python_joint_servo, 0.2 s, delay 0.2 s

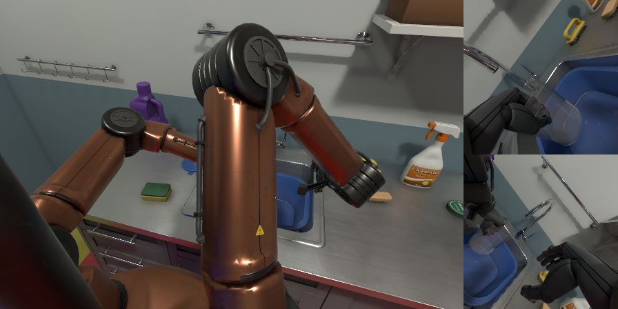R joints -46 49 -89 133 -59 -64 49, 469 -266 1129, 35 6 -94, 92 18 35, 49, tips 13 8 104, 17 70 105, 4 70 105, -10 70 102. L joints 9 76 48 97 -139 60 96, 572 -92 993, 23 -4 -97, -95 19 -24, 0, tips 13 -35 104, 17 -45 105, 4 -41 105, -10 -43 102. Torso joints 230. Camera -73 -175 1567, 78 21 -58, 27 -96 1
right.servo_j([-0.811, 0.855, -1.559, 2.318, -1.028, -1.119, 0.863])
right.gripper.move(0.049)
right.move_thumb(0.013, 0.008, 0.104)
right.move_index(0.017, 0.070, 0.105)
right.move_middle(0.004, 0.070, 0.105)
right.move_ring(-0.010, 0.070, 0.102)
left.servo_j([0.159, 1.326, 0.835, 1.698, -2.420, 1.049, 1.676])
left.gripper.move(0.000)
left.move_thumb(0.013, -0.035, 0.104)
left.move_index(0.017, -0.045, 0.105)
left.move_middle(0.004, -0.041, 0.105)
left.move_ring(-0.010, -0.043, 0.102)
torso.move(0.230)

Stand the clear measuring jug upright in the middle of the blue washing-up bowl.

right.servo_j([-0.812, 0.855, -1.560, 2.319, -1.028, -1.119, 0.863])
right.move_index(0.018, 0.070, 0.105)
right.move_ring(-0.010, 0.071, 0.102)
left.servo_j([0.107, 1.512, 0.753, 1.532, -2.557, 1.008, 1.742])
left.move_thumb(0.013, -0.067, 0.085)
left.move_index(0.016, -0.023, 0.092)
left.move_middle(0.004, -0.031, 0.099)
left.move_ring(-0.010, -0.041, 0.100)
